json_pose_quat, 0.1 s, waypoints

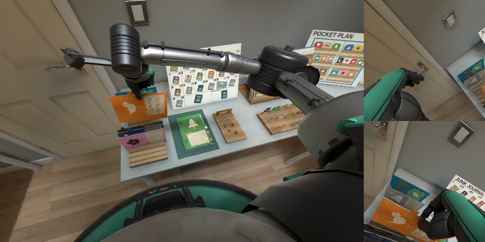R 428 42 258, -3 10 -99, 99 -12 -4, 0, tips 15 42 124, 16 54 125, 7 44 64, -10 41 57, -22 41 52. L 406 275 507, 0 0 -100, -100 0 0, 96, tips 15 12 123, 21 -106 124, 4 -106 125, -13 -107 122, -28 -104 102. Base. Head -14 54. Camera 83 -17 577, 54 -14 -83, -25 -97 1
{"right": {"position": [0.428, 0.042, 0.258], "rotation": [0.048, -0.748, -0.662, -0.021], "gripper": 0.000, "thumb": [0.015, 0.042, 0.124], "index": [0.016, 0.054, 0.125], "middle": [0.007, 0.044, 0.064], "ring": [-0.010, 0.041, 0.057], "little": [-0.022, 0.041, 0.052]}, "left": {"position": [0.406, 0.275, 0.507], "rotation": [0.001, 0.707, -0.707, -0.001], "gripper": 0.096, "thumb": [0.015, 0.012, 0.123], "index": [0.021, -0.106, 0.124], "middle": [0.004, -0.106, 0.125], "ring": [-0.013, -0.107, 0.122], "little": [-0.028, -0.104, 0.102]}, "base": [0.000, 0.000, 0.000], "head": [-0.249, 0.947]}

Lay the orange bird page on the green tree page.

{"right": {"position": [0.425, -0.004, 0.251], "rotation": [0.135, -0.794, -0.593, -0.011], "thumb": [0.016, 0.049, 0.121], "index": [0.017, 0.047, 0.123], "middle": [0.007, 0.045, 0.063], "ring": [-0.011, 0.044, 0.055], "little": [-0.022, 0.042, 0.050]}, "left": {"position": [0.407, 0.274, 0.507], "rotation": [0.000, 0.707, -0.707, -0.001]}, "base": [0.001, 0.000, 0.001], "head": [-0.249, 0.944]}
